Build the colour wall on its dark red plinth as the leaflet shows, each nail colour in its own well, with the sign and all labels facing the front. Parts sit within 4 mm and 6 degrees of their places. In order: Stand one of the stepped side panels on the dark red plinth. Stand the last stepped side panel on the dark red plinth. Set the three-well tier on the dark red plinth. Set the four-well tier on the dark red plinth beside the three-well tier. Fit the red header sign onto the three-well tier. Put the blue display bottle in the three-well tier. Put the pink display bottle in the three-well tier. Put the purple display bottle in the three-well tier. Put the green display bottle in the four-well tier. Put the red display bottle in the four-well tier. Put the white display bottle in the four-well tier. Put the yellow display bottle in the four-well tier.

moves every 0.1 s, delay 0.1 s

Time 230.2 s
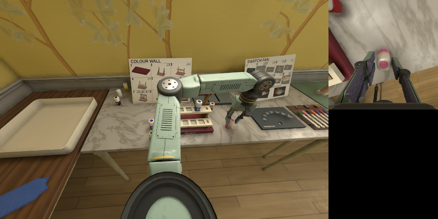C546 R595619345500600500596500470031e505565335

hold
hold
hold
hold
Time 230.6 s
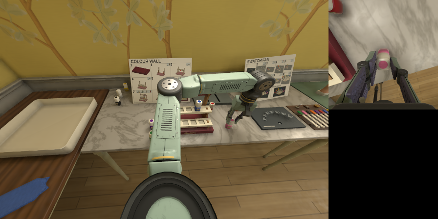C546 R595619345500600500595500470028e505565335

hold
R500489500
R497478500500499500500
R485471499500498500500
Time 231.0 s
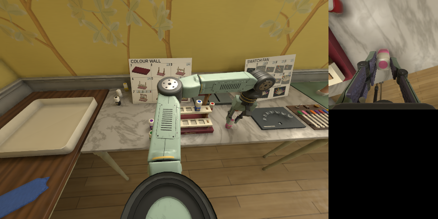C546 R595618345500600500595500470028e505564335

R471468499500497501500
R463467498499495501500
R460467497499492501500
R460468497499492501500
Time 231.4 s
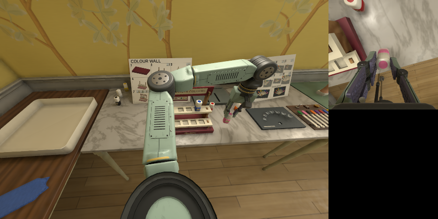C546 R584604345500600501597500475028e495557334

R459467497499493501500
R459468498499493501500
R459469500499492501500
R458470502499492502500
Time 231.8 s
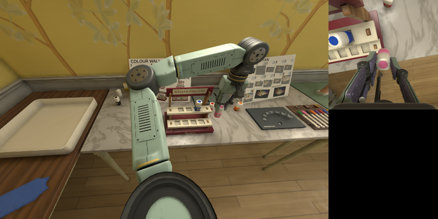C546 R564588344499600500599501488028e476549328

R458470506499492502500
R459471512499493501500
R462477518499495501500e477486484
R465492525500495501500e480486484
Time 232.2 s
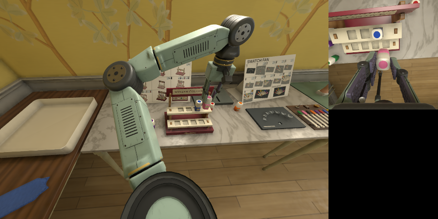C546 R548577347498600499600502498028e467546324

R470509528500495501500e483499491
R480527522e486513498
R490539513500499500500e488520502
R496535505
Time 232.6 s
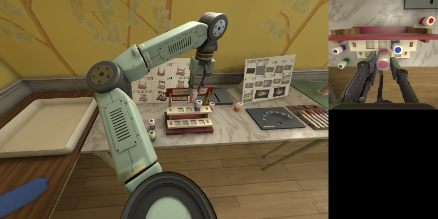C546 R535582358498600498600503504028e459548320

R499523501
R500512500
hold
hold
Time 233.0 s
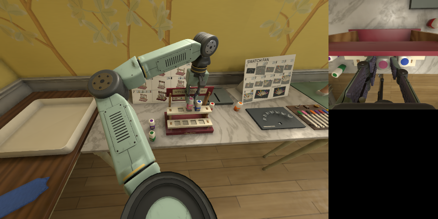C546 R535591358498600498600502504028e457551320

hold
R500500499
R500501497
R500502497
R501503498
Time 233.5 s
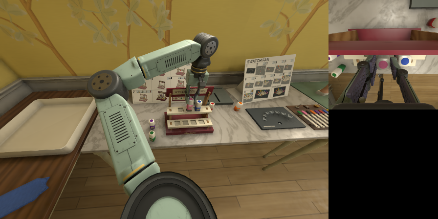C546 R535591358498600498600502504028e457551320

R501504499
R500505500
R500504500
R500504500
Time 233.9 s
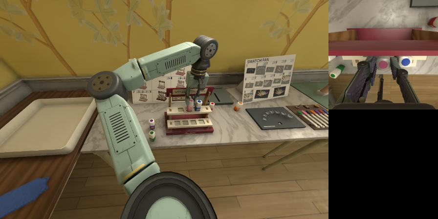C546 R535593357498600498600502504028e456552320

R500505499501500500500
R500506498
R500506498
R500497501
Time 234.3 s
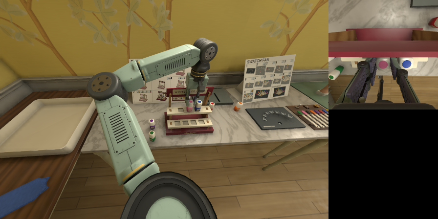C546 R535595357498600500600502504028e456553320

hold
hold
hold
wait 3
R499503500
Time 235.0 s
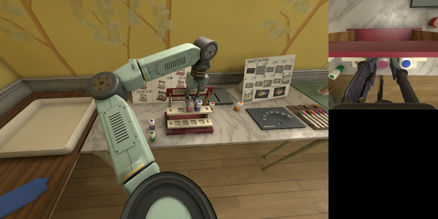C546 R535594357498600499600502504028e456552320

R499505500
R500505500500500499500
R500503500
R500502500
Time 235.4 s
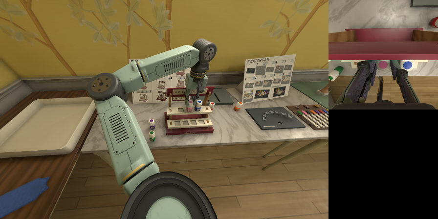C546 R535596357498600499600502504028e455553320

hold
hold
R500500500
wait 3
R500500500500500500515
R500500500500500500505
hold
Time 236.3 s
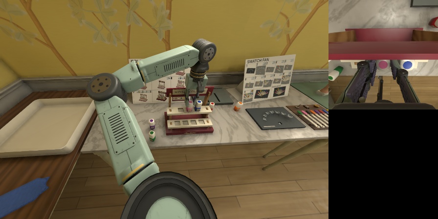C546 R535595357498600499600502504030e455553320

hold
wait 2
R500491499
R497482498
R480481493500496500500
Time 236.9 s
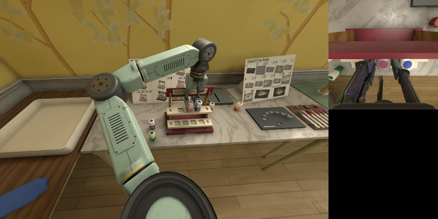C546 R534593357499600499600501504033e455552319

R461486489500493500512
R452495487500492499500e462493467
R450503487500492499500e461490460
R451513488500492500500e463500462
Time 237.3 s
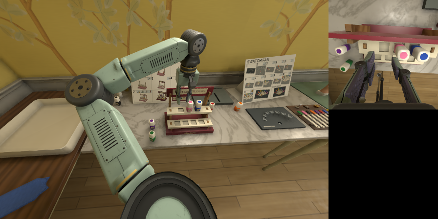C546 R518588352500600500599500515041e440548306

R454521489499493500500
R455527490499495500500
R456529490500496500500
R459529491500496500500
